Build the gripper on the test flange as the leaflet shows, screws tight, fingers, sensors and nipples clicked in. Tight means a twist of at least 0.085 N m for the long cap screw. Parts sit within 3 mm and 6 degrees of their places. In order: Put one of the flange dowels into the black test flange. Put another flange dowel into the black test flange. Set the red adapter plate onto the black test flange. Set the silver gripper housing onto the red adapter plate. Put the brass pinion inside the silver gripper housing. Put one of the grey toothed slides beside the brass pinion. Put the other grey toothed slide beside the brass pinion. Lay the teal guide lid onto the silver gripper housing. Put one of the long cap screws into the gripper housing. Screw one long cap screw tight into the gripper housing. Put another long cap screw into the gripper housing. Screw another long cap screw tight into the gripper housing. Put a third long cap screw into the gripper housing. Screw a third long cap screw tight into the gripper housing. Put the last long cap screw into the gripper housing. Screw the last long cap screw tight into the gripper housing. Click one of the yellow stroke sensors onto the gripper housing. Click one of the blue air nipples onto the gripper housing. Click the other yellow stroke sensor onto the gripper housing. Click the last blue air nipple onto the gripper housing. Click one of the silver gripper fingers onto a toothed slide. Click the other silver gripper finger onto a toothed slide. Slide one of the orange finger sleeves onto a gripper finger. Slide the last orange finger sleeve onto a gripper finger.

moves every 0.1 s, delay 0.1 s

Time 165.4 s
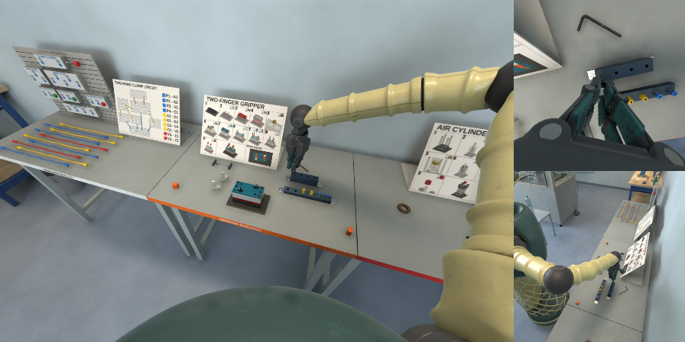C545 R537646408500600501567500426008e622536342 E494545

R498475499
R491477496500502500500
R482480492500504500500e494491500
R470483486500507500500
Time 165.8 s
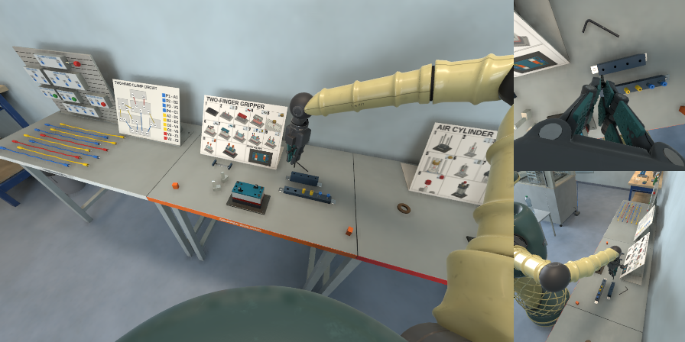C545 R533636406500600501565501424008e622531340 E494545

R459487482500509500500
R453490479499510500500
R451493479499510500500
R451495478500510500500
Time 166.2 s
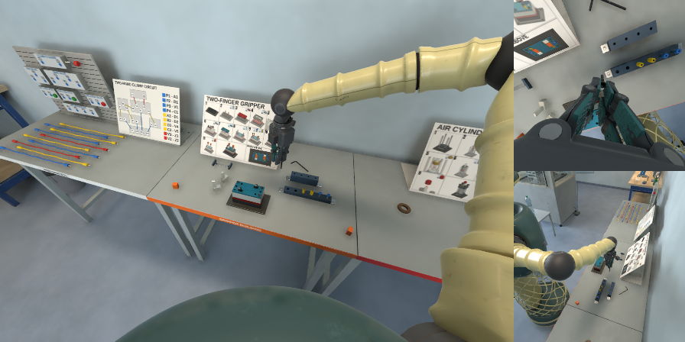C545 R514631398501600501553500415008e609524345 E494545

R451497478500511501500e466490513
R451498478500511501500e464493513
R452500478500510501500
R451500478500510501500
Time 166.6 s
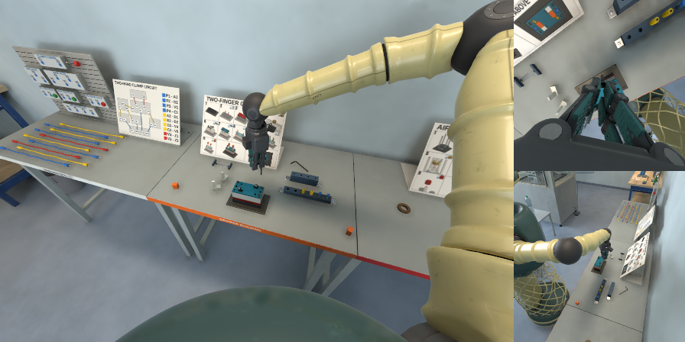C545 R492630389501600501538501408008e592519351 E494545

R452500478500510500500
R456505480500510500500
R462510483500508501500
R474512488499506501500
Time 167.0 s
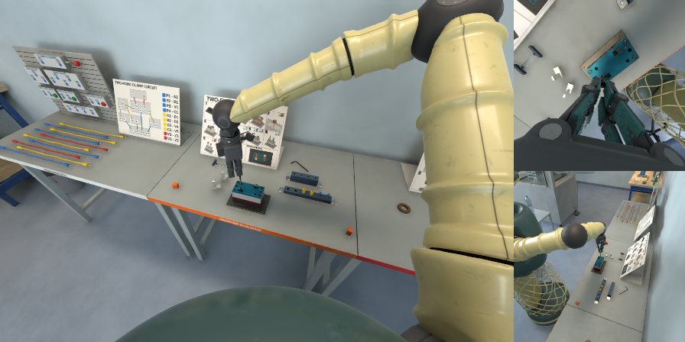C545 R473633380501600501525501403008e574516355 E494545

R485510493
R494505496500501501500
hold
hold
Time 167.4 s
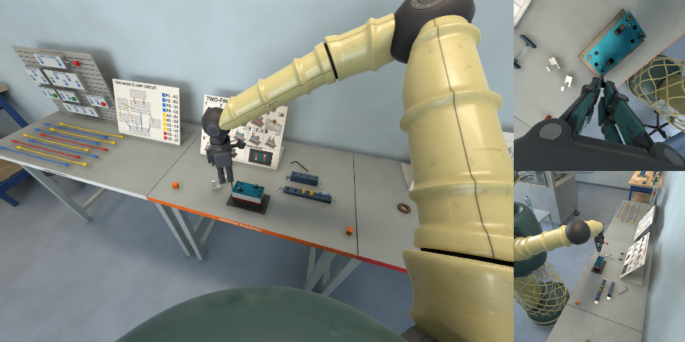C545 R469636378501600501521500402008e570517356 E494545

hold
R501501501
R503503501501500499500
R504504501
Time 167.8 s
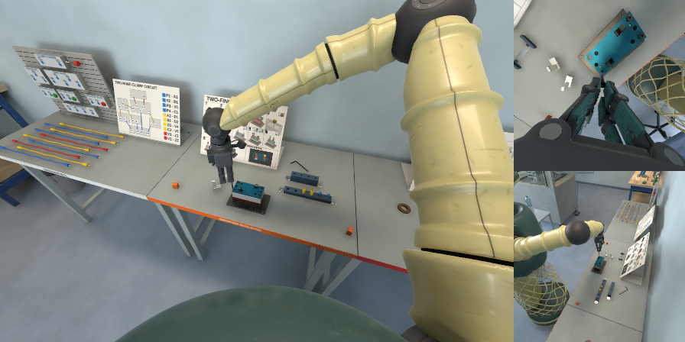C545 R469636378501600501521501402008e570517356 E494545

R503505501501500499500e501504502
R502507501e500504502
R501508500e498503502
R500509500e498504502
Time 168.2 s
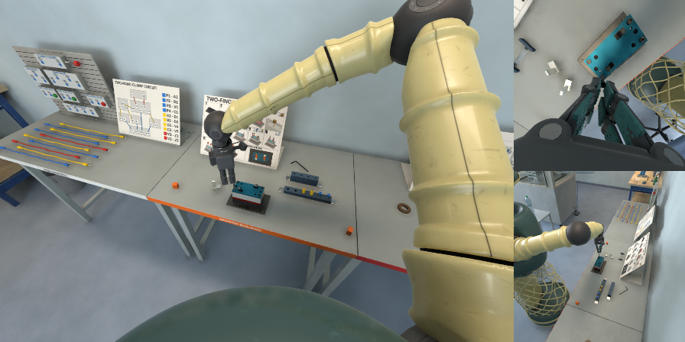C545 R471639379502600502521501402008e570518356 E494545

R500510500e497505503
R500513500e497507504
R499514500e496507504
R499514500e496507504
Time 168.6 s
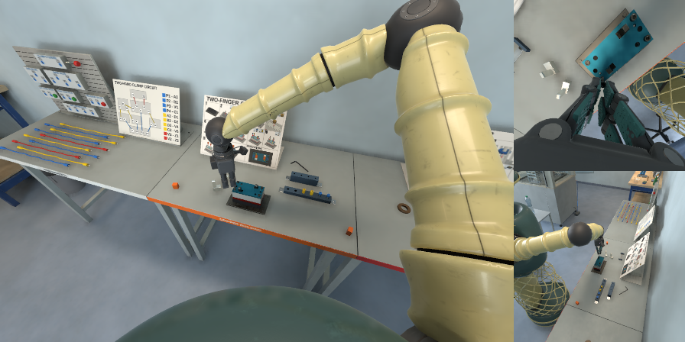C545 R471645379502600502521501402008e568522358 E494545

R500514500e496507504
R500513499e497506503
R500510499e497505502
R500507500e498504502
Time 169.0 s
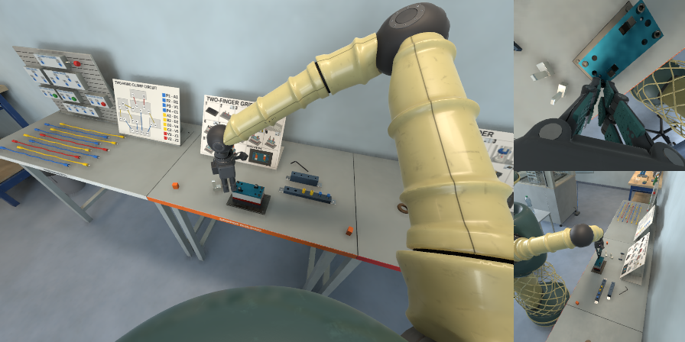C545 R471650379502600502522501402008e566524360 E494545

R499506500e498503502
R499504500e499502501
R500503500e500502501
Re500502501
